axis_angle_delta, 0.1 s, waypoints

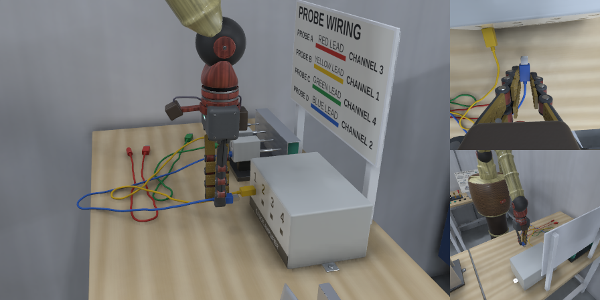R 662 -199 88, -2 0 -100, -27 -96 0, 17. Camera 324 -892 515, 41 82 -40, 89 -45 0

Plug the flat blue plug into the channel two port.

position: 3.5 -0.6 -2.0; rotation: -0.07 -0.15 0.99 2.6; gripper: 0.0
